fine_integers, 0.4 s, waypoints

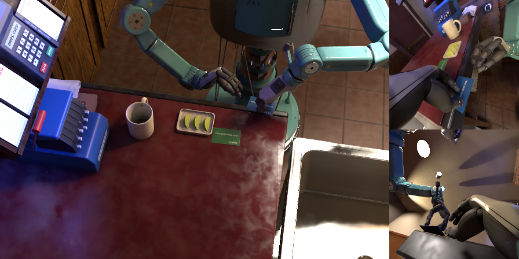R 428 -49 2, 56 83 0, 0 0 100, 16, tips 15 31 124, 21 62 125, 4 62 125. L 469 48 17, -13 -5 -99, -70 71 6, 16, tips 15 -31 124, 21 -62 125, 4 -61 125. Camera 1523 4 1612, -50 -9 -86, -17 99 0
42793,-4924,222,5707,18854,18826,1614,1520,3096,12413,2109,6177,12518,415,6243,12494,46940,4764,1665,11513,-27699,-89,1573,1492,-3114,12410,2109,-6236,12545,448,-6140,12519

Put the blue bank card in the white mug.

44868,-541,-158,5732,18849,18820,1640,1526,3056,12409,2107,6197,12523,414,6250,12491,46846,4823,1214,11487,-27617,-181,1896,1462,-3167,12480,2104,-6192,12496,348,-6739,12819
